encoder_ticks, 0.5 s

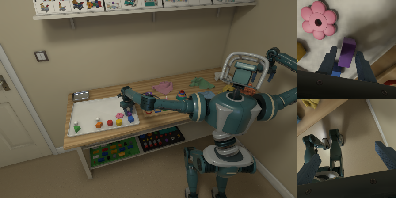R joints 0 122 39 114 -44 106 -137, 285 -303 289, 0 0 -100, 0 -100 0, 110. L joints 41 114 -63 83 -69 75 10, 227 678 36, 0 0 -100, 64 -77 0, 38. Torso joints 254. Base. Camera -792 504 909, 81 1 -59, 1 -100 -1
2045,3431,2493,3350,1551,3250,487,110,2516,3346,1333,2989,1264,2898,2164,38,254,0,0,2048

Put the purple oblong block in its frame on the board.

2045,3431,2493,3350,1552,3250,487,110,2515,3340,1325,2986,1263,2888,2162,34,254,0,0,2048
